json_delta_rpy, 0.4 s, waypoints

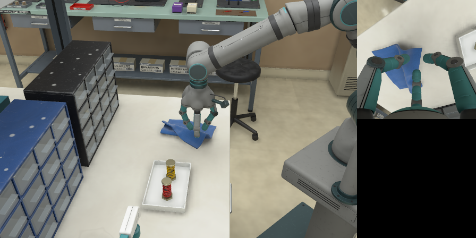R 435 349 81, -1 0 -100, 23 97 0, 36, tips 0 -28 179, 24 14 179, -24 14 179. Camera -307 1006 818, 65 -50 -57, -61 -79 -1

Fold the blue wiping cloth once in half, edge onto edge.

{"arm": {"position": {"x": 1.5, "y": -1.8, "z": -60.3}, "rotation": {"roll": -0.2, "pitch": -0.3, "yaw": 11.5}, "grip": 0.20, "thumb": {"thumb_x": 0.0, "thumb_y": 0.4, "thumb_z": 0.3}, "index": {"index_x": 0.2, "index_y": 0.0, "index_z": 0.0}, "middle": {"middle_x": -0.1, "middle_y": 0.1, "middle_z": 0.0}}}
